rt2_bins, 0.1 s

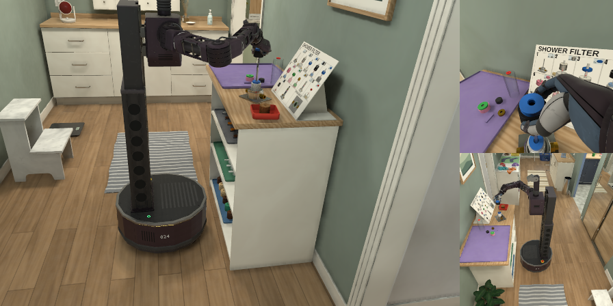R 487 -100 1094, -5 68 -73, 100 7 0, 41, tips 13 12 104, 20 65 105, 5 66 105, -8 35 47, -18 35 43. Base. Camera -34 -1785 1463, 21 86 -46, 98 -21 5

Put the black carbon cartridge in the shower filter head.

0 129 129 126 126 126 128 172 128 128 128 128 128 128 128 128 128 128 128 128 128 128 128 128 128 128
